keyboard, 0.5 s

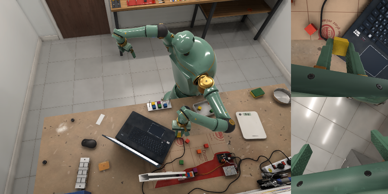R -130 1014 1030, 25 96 13, 76 -12 -64, 110. L 221 1131 415, -2 97 -22, -100 0 5, 24. Base. Camera 2036, 0 85 53, 100 0 0

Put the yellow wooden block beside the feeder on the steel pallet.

L> a49 f8 w105 q4 x24
